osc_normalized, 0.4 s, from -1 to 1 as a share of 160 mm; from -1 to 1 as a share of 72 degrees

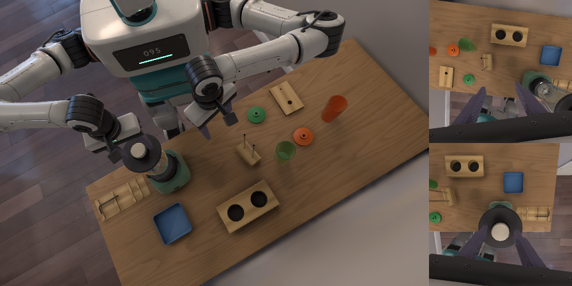R 379 -119 367, 0 0 -100, 14 -99 0, 66. L 368 127 372, 0 0 -100, 53 -85 0, 74. Base. Camera 657 135 1067, -32 -4 -95, 22 97 -11

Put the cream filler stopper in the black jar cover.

[-0.004, -0.201, 0.154, 0.000, 0.000, 0.000, -0.04, 0.000, 0.000, 0.000, 0.000, 0.000, 0.000, -0.15, 0.000, 0.000, 0.000]
